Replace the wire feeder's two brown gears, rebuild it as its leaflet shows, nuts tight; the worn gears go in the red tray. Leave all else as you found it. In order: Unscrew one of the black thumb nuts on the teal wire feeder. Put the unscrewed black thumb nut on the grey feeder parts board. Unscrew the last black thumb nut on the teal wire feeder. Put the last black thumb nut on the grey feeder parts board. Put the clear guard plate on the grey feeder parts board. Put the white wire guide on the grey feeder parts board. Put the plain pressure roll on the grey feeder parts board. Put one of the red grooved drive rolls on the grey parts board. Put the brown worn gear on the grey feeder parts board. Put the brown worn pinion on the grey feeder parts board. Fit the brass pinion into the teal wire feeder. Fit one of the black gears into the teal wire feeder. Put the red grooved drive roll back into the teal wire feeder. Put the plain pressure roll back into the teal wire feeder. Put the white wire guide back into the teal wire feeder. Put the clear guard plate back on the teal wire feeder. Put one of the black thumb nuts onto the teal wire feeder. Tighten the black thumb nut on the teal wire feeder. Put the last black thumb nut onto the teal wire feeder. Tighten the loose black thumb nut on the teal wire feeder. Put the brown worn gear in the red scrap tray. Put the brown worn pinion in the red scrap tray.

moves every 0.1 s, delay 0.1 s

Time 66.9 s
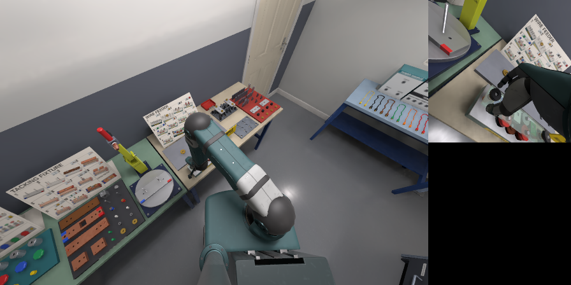C557 R461738354500600500434500575031t515514624i516577625m507544574e487597330 E498557

Rt500505500i500495500
hold
Rt500505500i500495500
Rt500504500i500495500
Rt500504500i500495500
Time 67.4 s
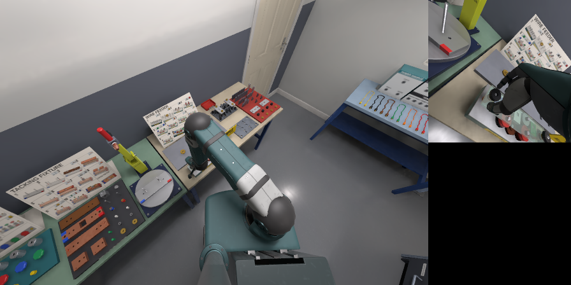C557 R460738354500600500434500575025t515519624i516573625m507544574e487597330 E498557

Rt500504500i500495500
Rt500504500i500495500
Rt500504500i500495500
Rt500504500i500495500
Rt500504500i499500500
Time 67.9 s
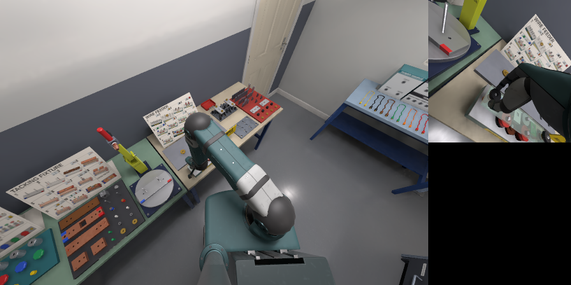C557 R460738354500600500434500575016t516524624i516566626m507544574e487597330 E498557

Rt500502500i500496499
Rt500507498i501491497m500500498
Rt500511497i502486496m500500497
Rt500512497i502486496m500500497
Rt501512497m500500497
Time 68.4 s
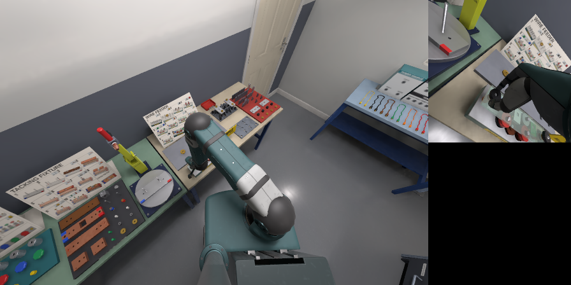C557 R460738354500600500434500575014t515526624i515565625m507544573e487597330 E498557

Rm500500497
Rt501512497m500500497
Rm500500497
hold
R500497500m500500497
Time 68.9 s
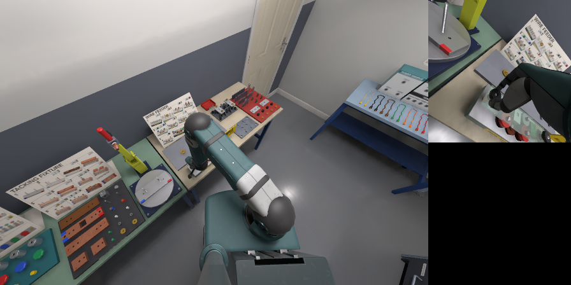C557 R460738354500600500434500575013t515526624i515565625m507544567e487597330 E498557

R500493500
R500489499m500500497
R501487499
R499483501
R497477504m500501499
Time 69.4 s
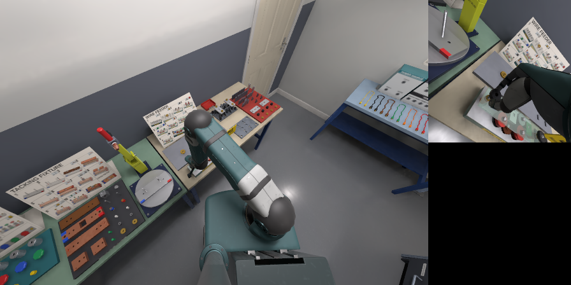C557 R460733354500600500434500575013t515526624i515565625m507544564e488593329 E498557

R491473510
R484472518
R477473526
R471473532
R468473535
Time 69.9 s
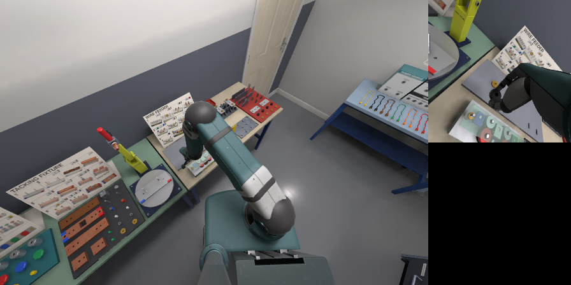C557 R452718364500600500434500575014t515526624i515565625m507545563e491582326 E498557

R468474535
R468473535
R468473535
R469473535
R469473535
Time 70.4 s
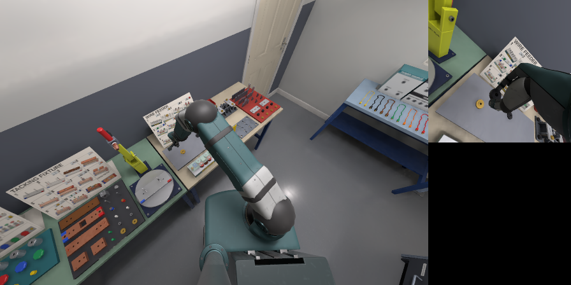C557 R434704383500600499434501575014t515526624i515565625m507545563e491580325 E498557

R470475533
R473478530
R480483523
R487488515
R493494508
